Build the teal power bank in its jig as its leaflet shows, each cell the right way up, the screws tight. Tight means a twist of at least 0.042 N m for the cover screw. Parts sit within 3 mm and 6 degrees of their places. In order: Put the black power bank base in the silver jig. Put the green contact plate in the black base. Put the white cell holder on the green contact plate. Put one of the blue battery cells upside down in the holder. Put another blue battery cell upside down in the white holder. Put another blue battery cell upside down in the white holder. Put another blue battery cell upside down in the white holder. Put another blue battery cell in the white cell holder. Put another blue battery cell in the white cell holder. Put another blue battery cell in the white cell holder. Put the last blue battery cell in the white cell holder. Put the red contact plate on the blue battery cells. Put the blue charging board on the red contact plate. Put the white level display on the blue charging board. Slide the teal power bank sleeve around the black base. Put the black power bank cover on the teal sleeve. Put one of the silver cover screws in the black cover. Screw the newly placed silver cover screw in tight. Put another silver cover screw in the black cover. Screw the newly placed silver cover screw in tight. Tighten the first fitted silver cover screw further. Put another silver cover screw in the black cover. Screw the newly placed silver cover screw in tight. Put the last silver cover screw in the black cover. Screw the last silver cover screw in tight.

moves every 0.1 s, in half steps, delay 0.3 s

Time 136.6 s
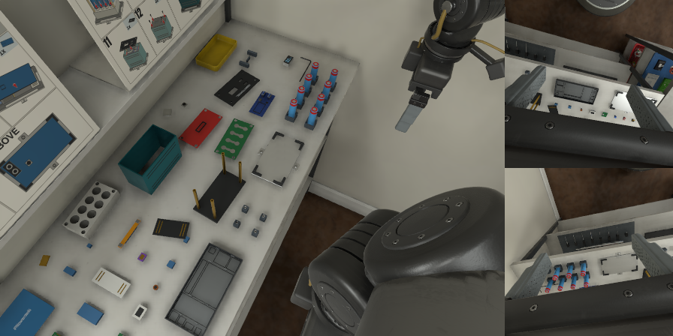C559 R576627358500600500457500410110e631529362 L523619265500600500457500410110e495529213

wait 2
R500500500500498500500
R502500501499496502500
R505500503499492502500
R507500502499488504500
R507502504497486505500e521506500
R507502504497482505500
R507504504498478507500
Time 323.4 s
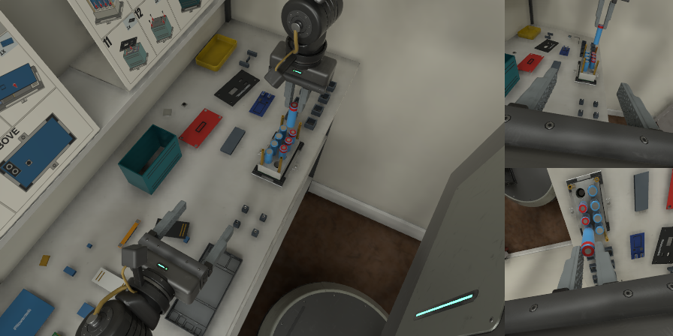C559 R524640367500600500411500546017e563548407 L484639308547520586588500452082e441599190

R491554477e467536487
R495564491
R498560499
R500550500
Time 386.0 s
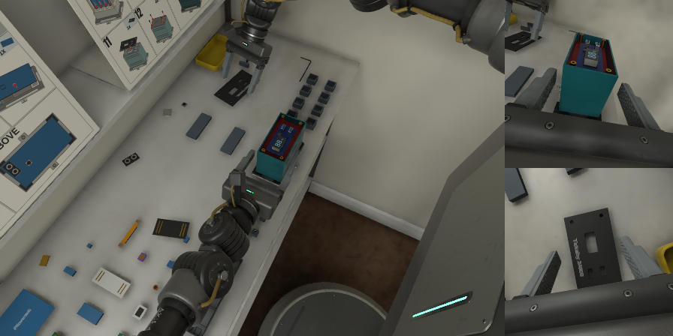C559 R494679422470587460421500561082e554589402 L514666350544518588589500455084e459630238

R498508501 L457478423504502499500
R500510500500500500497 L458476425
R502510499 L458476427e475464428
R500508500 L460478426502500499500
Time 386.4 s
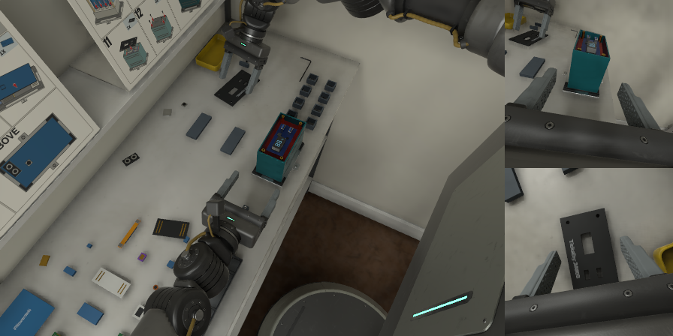C559 R493681423470587460421500561084e551591400 L505662335545517588589500454084e452626222

R501504502 L461482424
R500502500 L461486424502502499500
L462486426
L464486425501500498500
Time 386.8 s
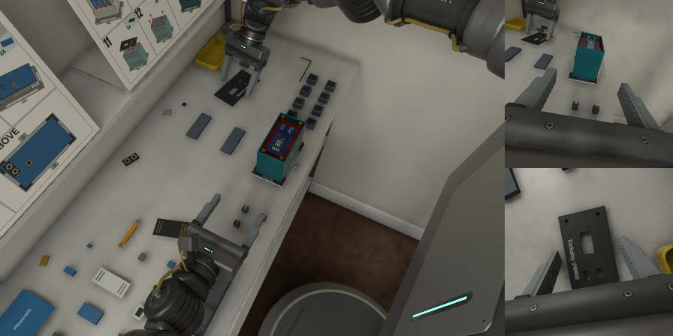C559 R493683423470587460421500561079e551593399 L496657319545516588589500454084e447619206

L464486425501500498500e501460431
L466486425
L467488430502500499500
L474490439
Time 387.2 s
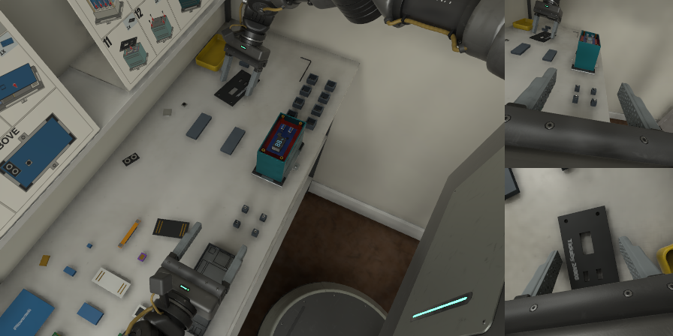C559 R493683422470587460421500561079e550593399 L488655303546515588589500454084e446612190

L483492457
L491496476
R501502502 L495500491
L497500497
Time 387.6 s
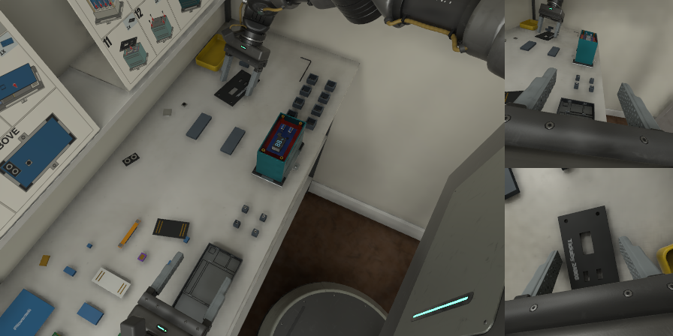C559 R493683422470587460421500561079e550593399 L482652289546514588589500454084e447604177

hold
hold
R499498498500500500477
hold
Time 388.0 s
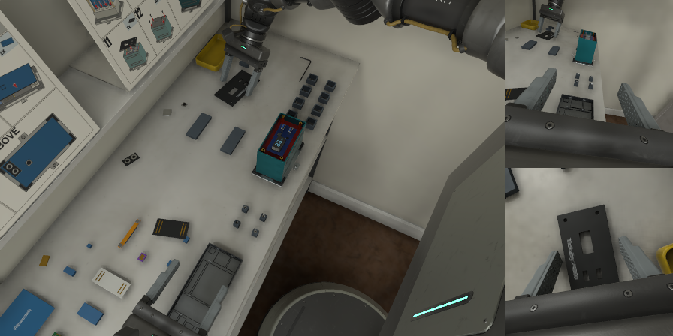C559 R493683423470587460421500561079e550593399 L481652287546514588589500454084e448602174

R499500498
hold
hold
hold
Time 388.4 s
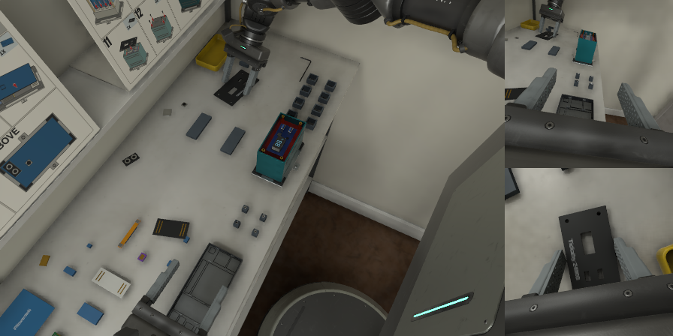C559 R493683422470587460421500561066e550593399 L481652287546514588589500454084e448602174

R502500499
R502498499
R502494499
R502488499
R502486499
R502488499
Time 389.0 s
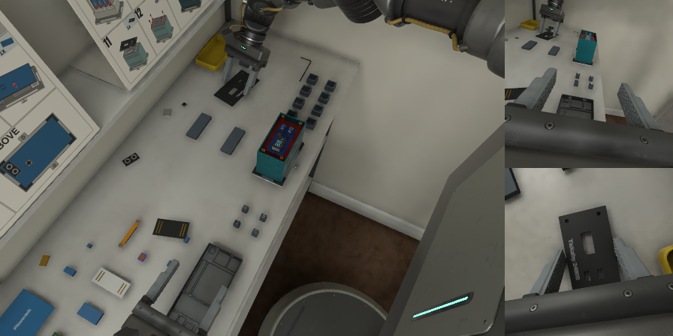C559 R493683422470587460421500561065e551593399 L481652287546514588589500454084e448602174

R501492498
R502494499
hold
R500498500
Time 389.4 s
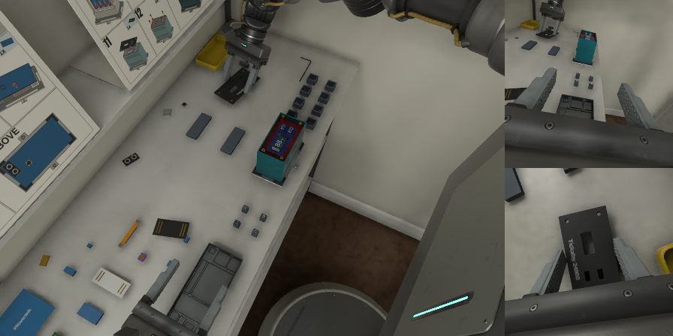C559 R493681422470587460421500561065e552590401 L481652287546514588589500454084e448602174

hold
hold
R505496494
R509490489
R515482481
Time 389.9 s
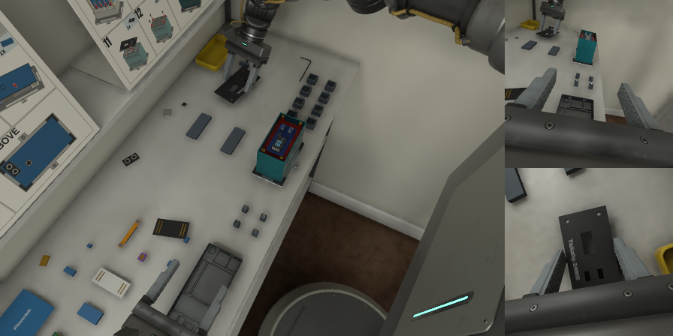C559 R493680422470587460421500561065e553589401 L481652287546514588589500454084e448602174

R522474469
R530468458
R532462451
R531458447500496500500
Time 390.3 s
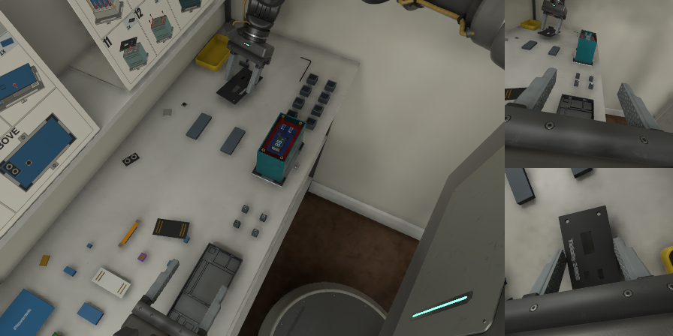C559 R495677419470587461421500561065e558586405 L481652287546514588589500454084e448602174

R526458447500494500500
R522458446498490501500
R520458446498488499500
R519456444498488499500
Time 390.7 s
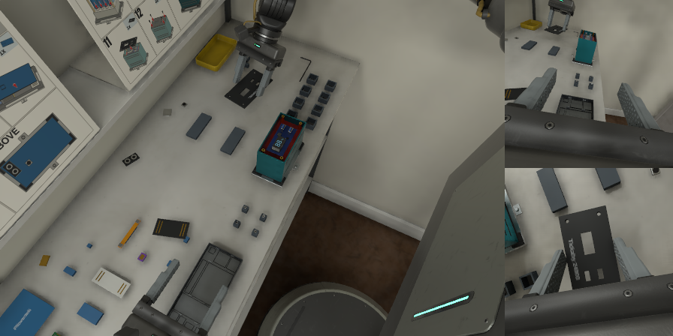C559 R502669409470587461420499560065e573579412 L481652287546514588589500454084e448602174

R519458443500488500500
R521460444500488500500
R519462444498488501500
R521468444498488499500
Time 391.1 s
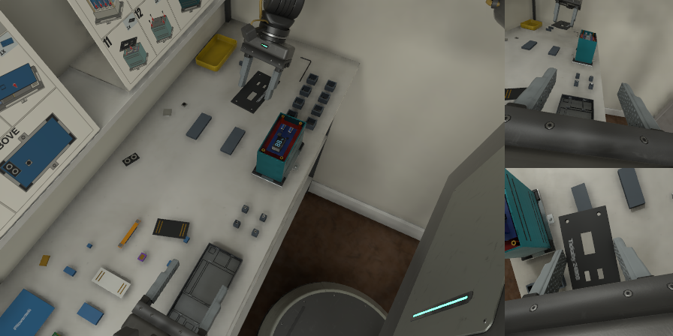C559 R506661397473587458416500554065e580574414 L481652287546514588589500454084e448602174

R521476442499490498500
R524486439
R527496436
R529502433498500501500
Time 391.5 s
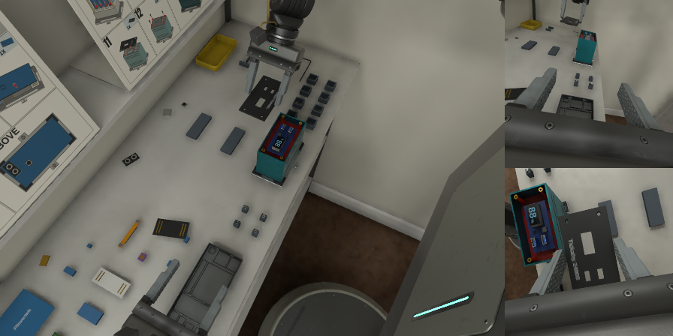C559 R510654386477587456412500547065e584570415 L481652287546514588589500454084e448602174

R527504436
R521508444
R518512453
R512514469
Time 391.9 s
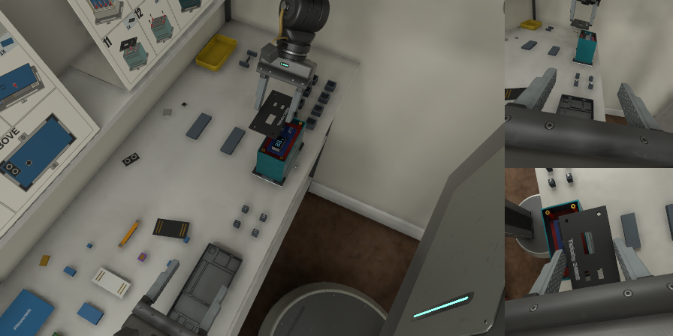C559 R516653372478587456411500545065e588571416 L481652287546514588589500454084e448602174

R506514484
R504508493
R501502498
hold
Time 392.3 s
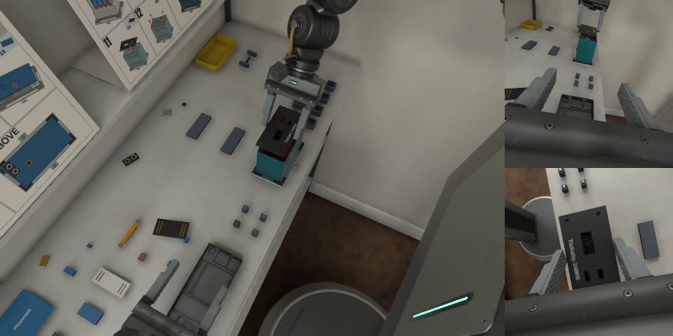C559 R519655364478587455411500545065e589573416 L481652287546514588589500454084e448602174

hold
R500500500
R502502499
R504504499
R504506499
R502506499
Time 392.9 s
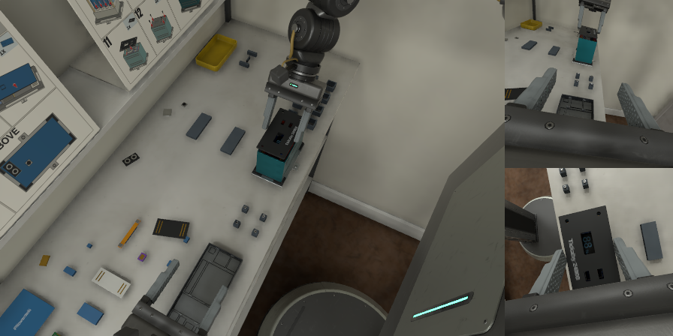C559 R519656363478587455411500545065e589574416 L481652287546514588589500454084e448602174

R502506499
R501506498
hold
hold
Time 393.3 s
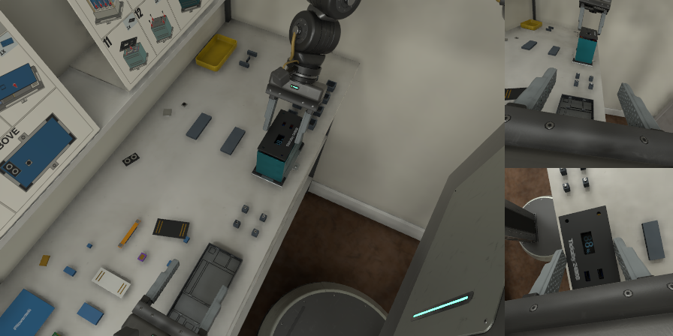C559 R520657363477587455411500545065e589575416 L481652287546514588589500454084e448602174

hold
R500500500
hold
R499502502
hold
R500502500
R501502498
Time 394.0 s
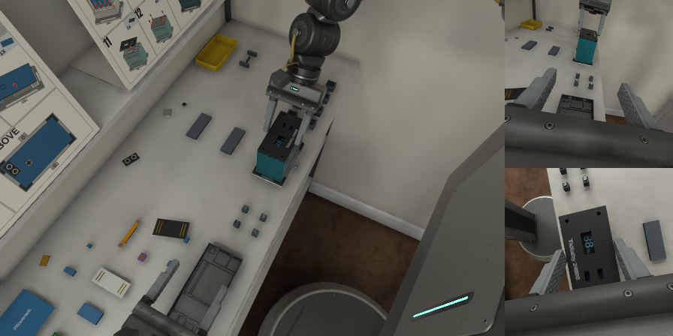C559 R520658363478587455411500545065e589575416 L481652287546514588589500454084e448602174

hold
R502502499
R500502500
hold
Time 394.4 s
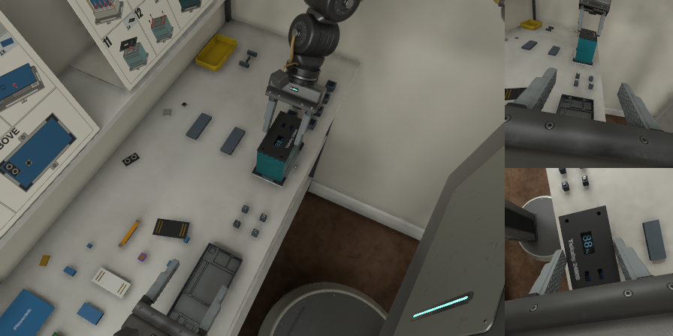C559 R520659363478587455411500545065e589576416 L481652287546514588589500454084e448602174

R500504500
hold
R500500500
hold
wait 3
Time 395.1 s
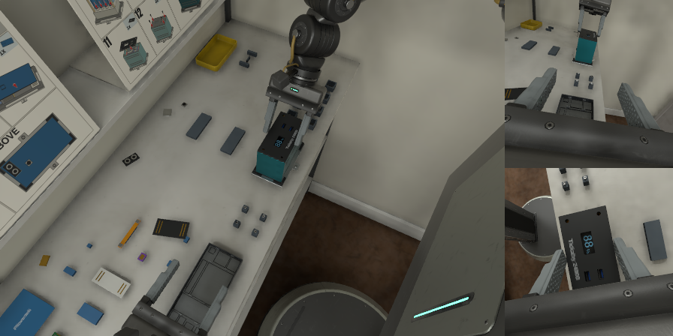C559 R520659363477586455411500545065e589576416 L481652287546514588589500454084e448602174

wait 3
R498500501
hold
hold
R500500500500498500514
R500500500500500500513
hold
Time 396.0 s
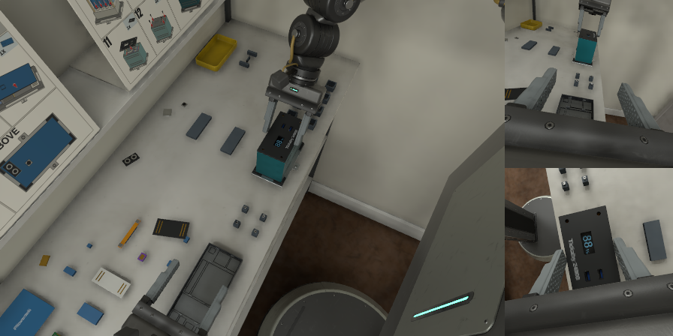C559 R519659363478587455411500545065e589576416 L481652287546514588589500454084e448602174

R500500500500500500500
hold
hold
R500492500
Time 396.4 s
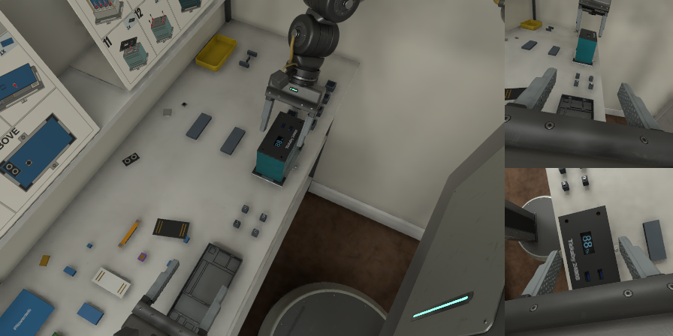C559 R519659363478587455411500545078e589576416 L481652287546514588589500454084e448602174

R500482500
R498472492504500499503
R491470482507500496488
R481476470515500494500
R474484460524500489483
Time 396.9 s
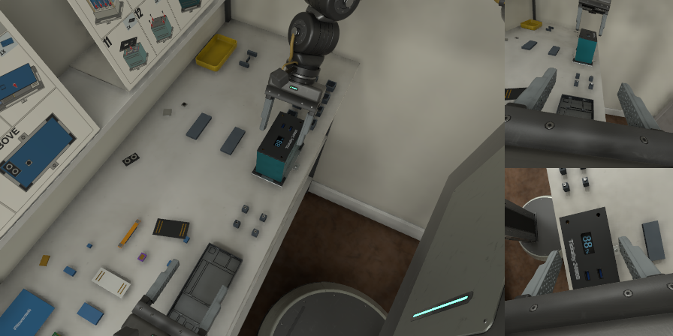C559 R519657363478587455411500545078e589575416 L481652287546514588589500454084e448602174

R471492450529500485500
R469500444529500483491
R469504444529500483500
R469508449527502486489
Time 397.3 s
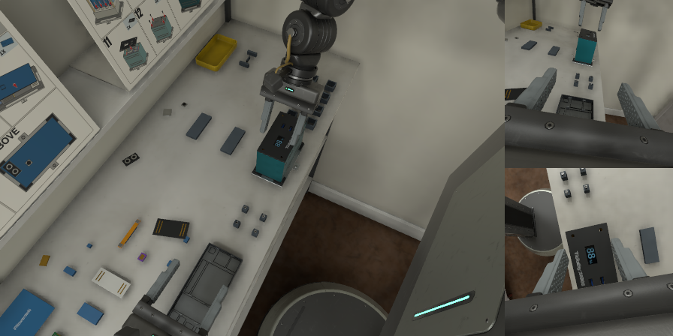C559 R516652358482592464411500545056e578570414 L481652287546514588589500454084e448602174

R469520451524500489500e383488427
R469534451518500491489
R467544451517500493500
R467552451513500494494
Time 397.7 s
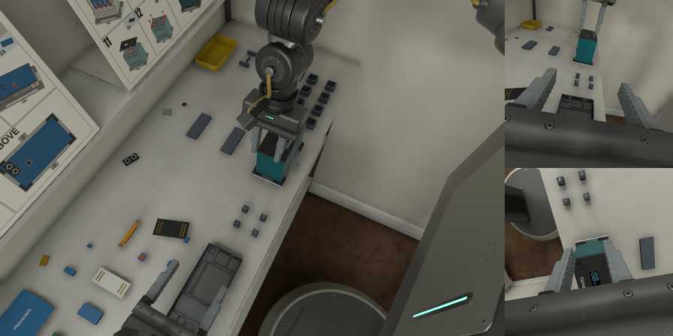C559 R510653346492598484411501546036e550566403 L481652287546514588589500454084e448602174

R474562460511500495500
R480566468509500495500
R488566479
R492562488
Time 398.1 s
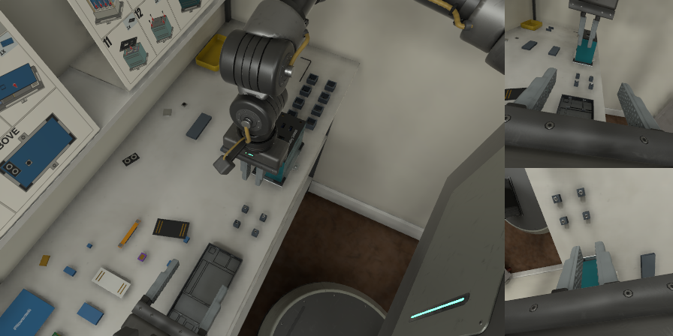C559 R503662336498600496411500546019e531569388 L481652287546514588589500454084e448603173

R497546497
R499528498
R501512498
hold
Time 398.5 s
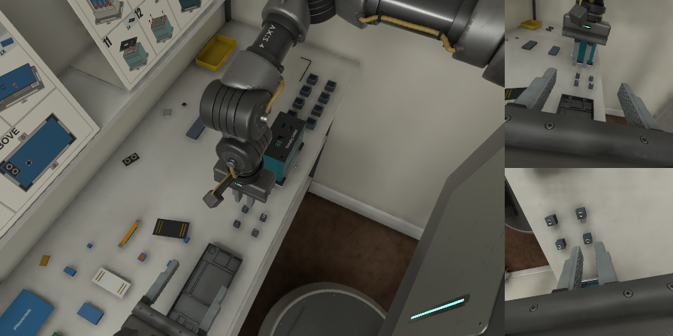C559 R499675331501600500411501546019e525579379 L481652287546514588589500454084e448603173

hold
hold
hold
R500500500500500500503
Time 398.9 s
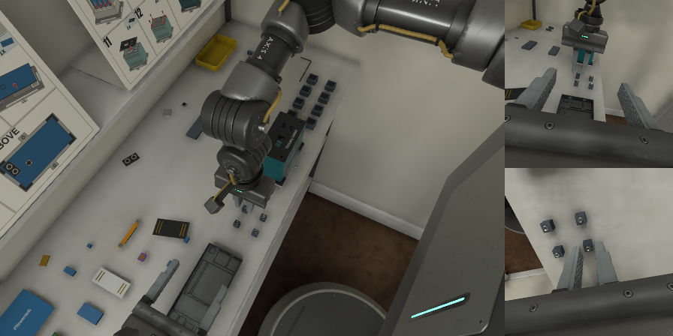C559 R500679331500600500411501546019e525582378 L481652287546514588589500454084e448603173

R500502500
R500504500500500500496
R502506499
R502506499
hold
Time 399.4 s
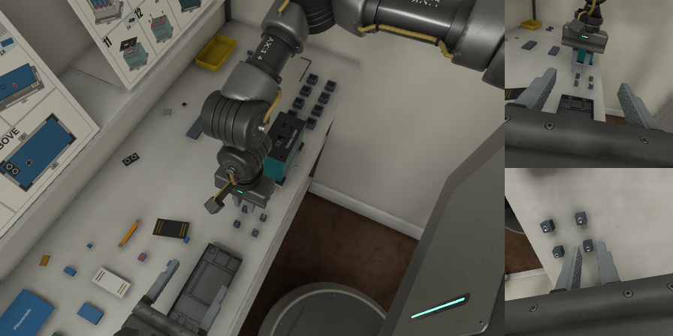C559 R500679331500600500411500546022e525582378 L481652287546514588589500454084e448603173

R500504500
hold
R502502499
hold
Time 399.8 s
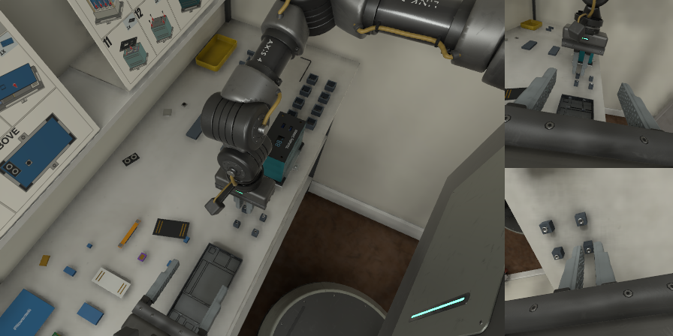C559 R500680331500600500411500546015e525583378 L481652287546514588589500454084e448603173

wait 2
R500502500500500500497
R500504500500500500495
R500502500500500500505
hold
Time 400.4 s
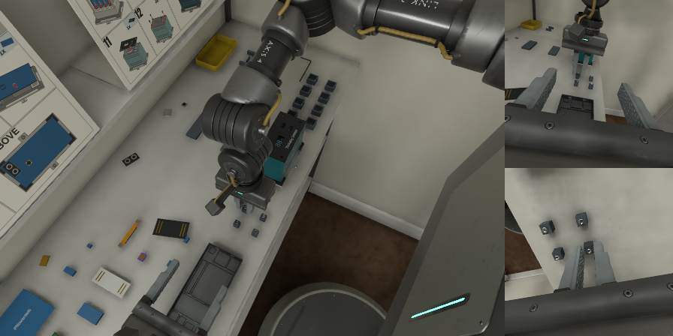C559 R500681330500600500411500546015e525584378 L481652287546514588589500454084e448603173

R501500502500500500490
hold
hold
hold
hold
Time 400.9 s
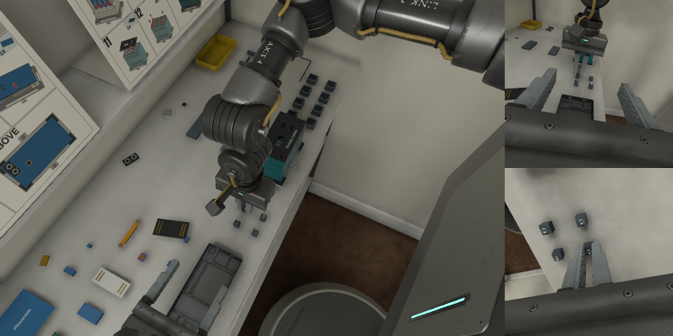C559 R500681330500600500411500546008e525584378 L481652287546514588589500454084e448603173

hold
R498494501
R499484502
R501468504
R502454508
R503442510
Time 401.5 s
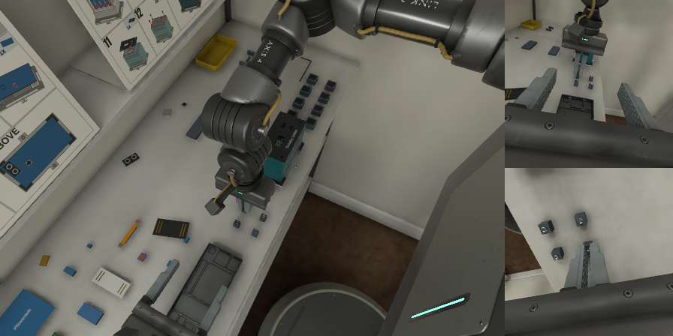C559 R500680331500600500411501546006e525584378 L481652287546514588589500454084e448603173

R506436513
R507434517e506428513
R507436519
R510440522e515434516
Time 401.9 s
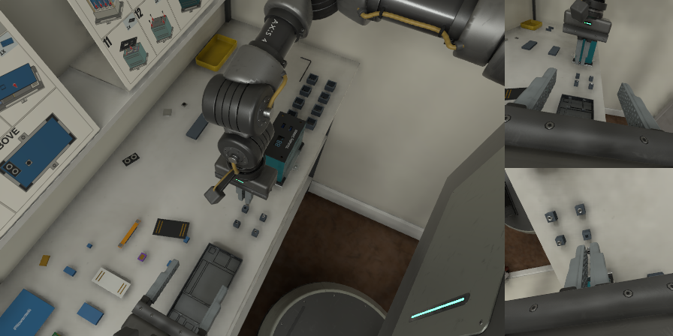C559 R500670332500600500411500546006e526577380 L481652287546514588589500454084e448603173

R515448529
R515460539
R521476550
R525490557
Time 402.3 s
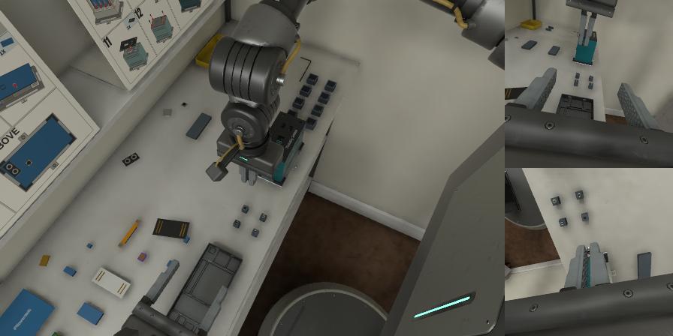C559 R502657337500600500411500546006e528563384 L481652287546514588589500454084e448602174

R525500559
R524508554
R519512544
R513512530
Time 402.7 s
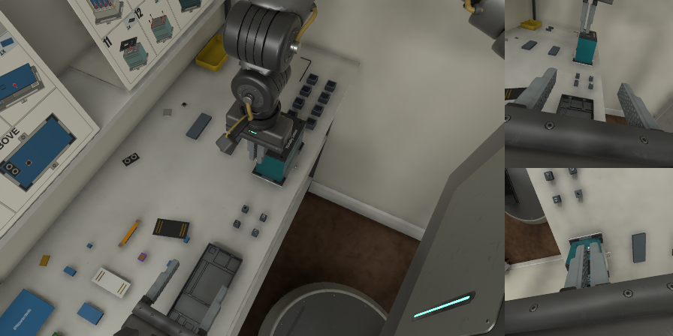C559 R506653347500600500411500546006e536558391 L481652287546514588589500454084e448602174

R504512515
hold
hold
R500500500
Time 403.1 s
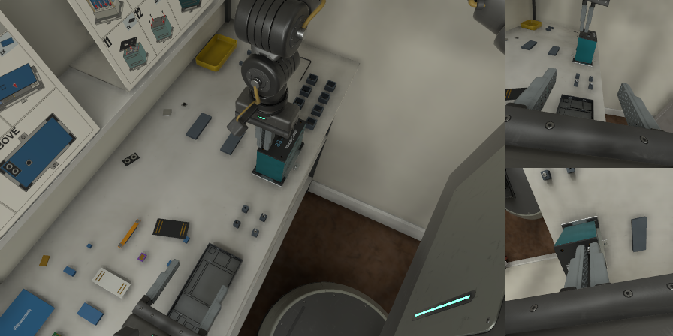C559 R510655355500600499411501546006e544559398 L481652287546514588589500454084e448602174

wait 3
R498502499
R498504499
R498506499501500502500
hold
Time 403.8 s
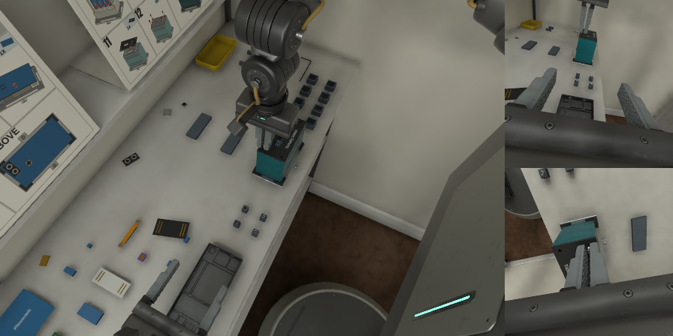C559 R510656356500600500411500546006e544560398 L481652287546514588589500454084e448602174

R499504498
hold
R500500500
hold
